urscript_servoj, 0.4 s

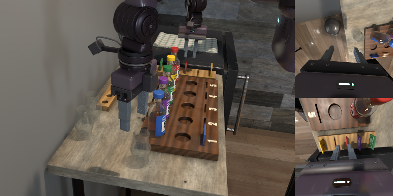R joints 121 67 -132 120 -73 3 49, 390 -310 965, -1 0 -100, 100 0 -1, 24. L joints 126 60 -127 100 -83 16 110, 473 352 1056, 0 0 -100, -27 -96 0, 66. Torso joints 779. Base. Camera 351 894 1414, 15 -86 -49, -98 -19 4
servoj([2.1057, 1.1767, -2.3092, 2.0967, -1.2693, 0.0561, 0.8569]) # right
rq_move(200) # right
servoj([2.2043, 1.0462, -2.2096, 1.7488, -1.4401, 0.2819, 1.9234]) # left
rq_move(103) # left
set_torso([0.779])
set_base([0.000, 0.000, 0.0000])

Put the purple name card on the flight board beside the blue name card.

servoj([2.0134, 1.0469, -2.2824, 1.8687, -1.2014, 0.1122, 0.7690]) # right
servoj([2.2077, 1.0493, -2.2088, 1.7532, -1.4426, 0.2816, 1.9241]) # left
set_base([0.000, 0.000, -0.0001])
